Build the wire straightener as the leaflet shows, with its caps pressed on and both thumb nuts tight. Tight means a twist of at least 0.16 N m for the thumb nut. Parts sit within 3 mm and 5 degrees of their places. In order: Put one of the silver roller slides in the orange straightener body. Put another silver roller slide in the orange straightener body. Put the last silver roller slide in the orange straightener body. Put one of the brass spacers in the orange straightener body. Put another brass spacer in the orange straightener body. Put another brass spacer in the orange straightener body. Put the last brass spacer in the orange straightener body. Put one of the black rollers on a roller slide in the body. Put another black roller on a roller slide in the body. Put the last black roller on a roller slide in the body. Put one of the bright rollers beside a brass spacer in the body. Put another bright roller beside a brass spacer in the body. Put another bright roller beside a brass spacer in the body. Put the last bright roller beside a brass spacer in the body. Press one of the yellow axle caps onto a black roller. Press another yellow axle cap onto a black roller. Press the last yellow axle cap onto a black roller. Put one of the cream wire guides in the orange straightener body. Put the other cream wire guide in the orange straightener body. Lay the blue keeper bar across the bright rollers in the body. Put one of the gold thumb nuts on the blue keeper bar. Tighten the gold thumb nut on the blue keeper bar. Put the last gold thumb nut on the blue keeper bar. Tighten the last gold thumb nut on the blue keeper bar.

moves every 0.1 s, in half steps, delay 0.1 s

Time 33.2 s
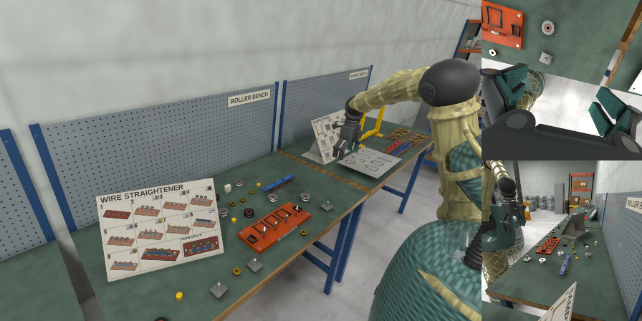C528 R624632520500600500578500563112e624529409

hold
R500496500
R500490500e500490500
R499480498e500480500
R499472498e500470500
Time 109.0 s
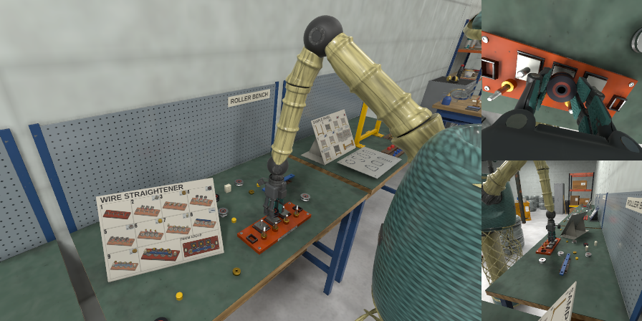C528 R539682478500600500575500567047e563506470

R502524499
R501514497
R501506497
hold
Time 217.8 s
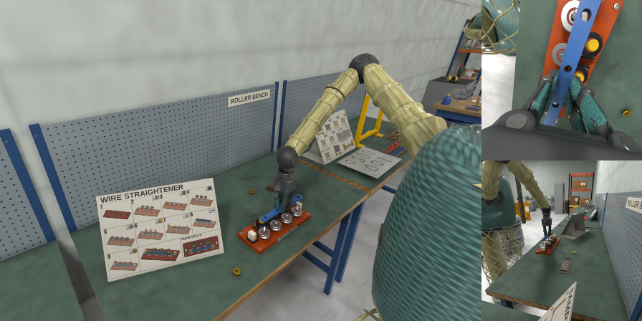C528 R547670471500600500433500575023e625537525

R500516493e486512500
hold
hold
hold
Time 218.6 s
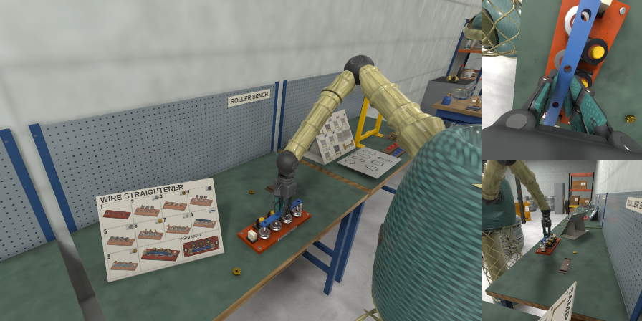C528 R547673470500600500433500575023e621538525

R497518492
R499526498
R500530500
R502528499
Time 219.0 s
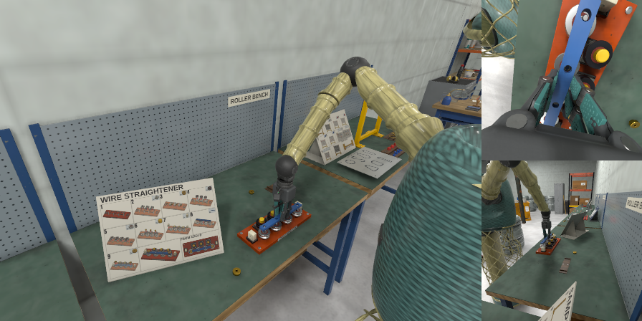C528 R546678468500600500433500575023e617540525

R502522499e489516502
R501514497e495514503
hold
R501500497500498500500
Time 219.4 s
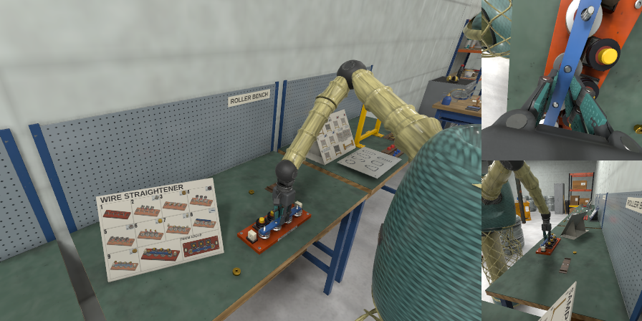C528 R547682469500600500433500575023e614543525

hold
hold
R501502497500498500510
R501502497500498500507
hold
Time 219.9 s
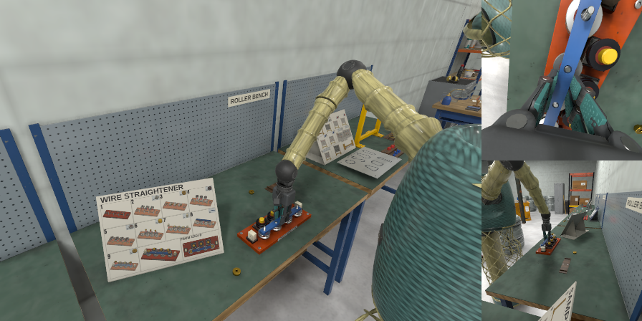C528 R547682468500600500433500575028e614543525

hold
R499498498500500500500
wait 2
R500500500
hold
R498488497
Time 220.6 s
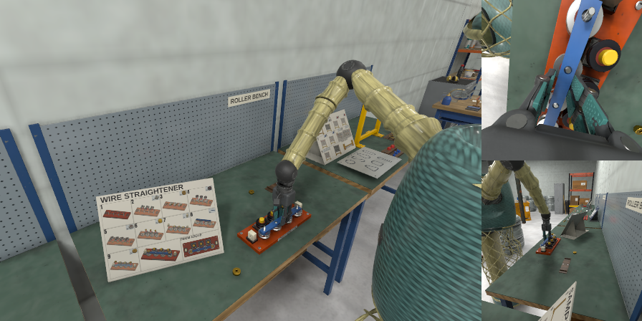C528 R546682468500600500433500574030e614543525

R494466492
R481452476500488500500
R463450453500466500500e463468477
R445466434500450500518e430476468
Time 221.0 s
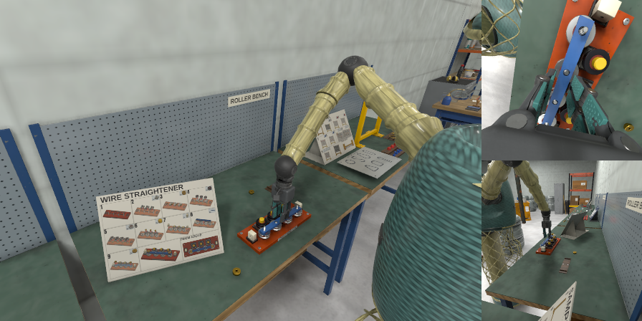C528 R544675465500600500428500569030e614539524

R436488425500446500500e406488462
R435504423500444500500e400500460
R435512423500444500500e397508456
R437516422500444500500e400514452
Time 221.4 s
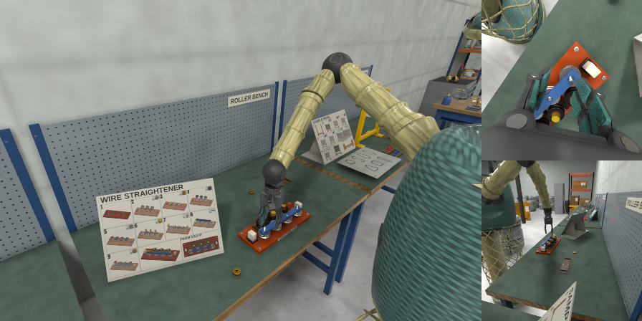C528 R532672451500600500408500539048e595535516

R437516422498446501500e407516452
R435516423498446501500e413518451
R435516423498444501500e416522448
R437518422498444501500e421526448
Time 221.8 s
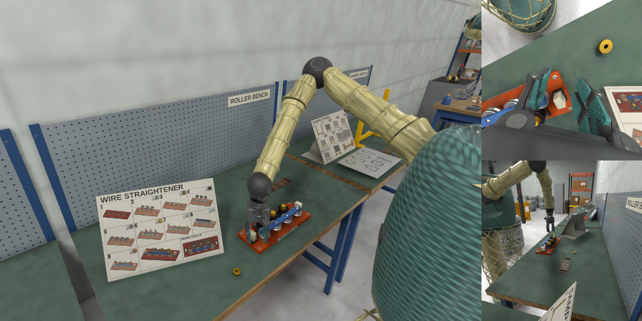C528 R516676432500600500400500492048e573538505

R437516422498446501500e425526447
R441520429498448501500e431530448
R449528440500454500500e440534454
R463530457498468501500
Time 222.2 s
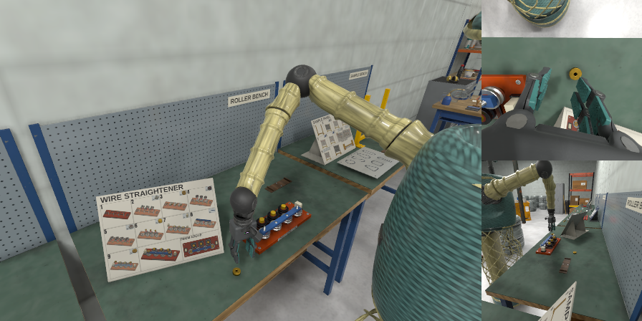C528 R503681416501600500412501453048e556544493

R483528478
R495518493499498503500
R500508500
hold
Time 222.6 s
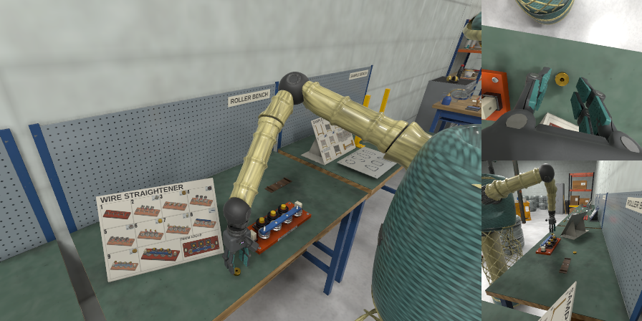C528 R500686411500600500417500445049e549549487

hold
R500500500
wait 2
R502514499
R501530497
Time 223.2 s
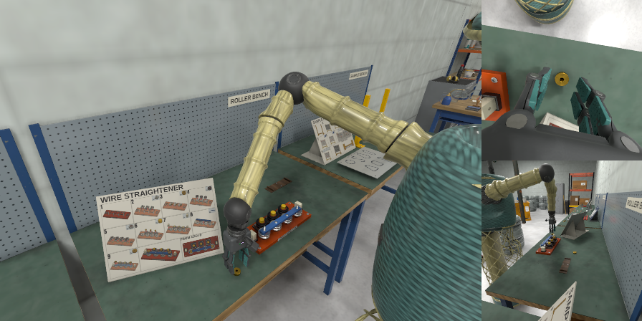C528 R499686411500600500417500445048e549549487

R501538497e487526495
R501536497e489528498
R502528499e491520497
R500516500e493512497
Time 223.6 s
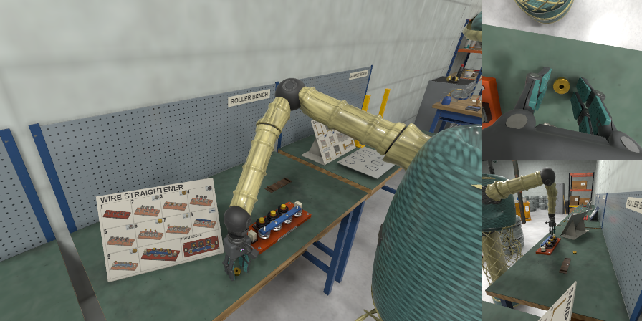C528 R500694411500600500417500445048e546555486

R500508500e497508499
hold
hold
R500498500500500500470
hold
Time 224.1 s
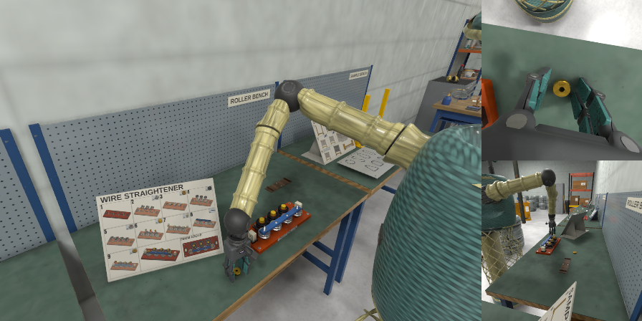C528 R500696411500600500417500445049e546556486

hold
hold
hold
hold
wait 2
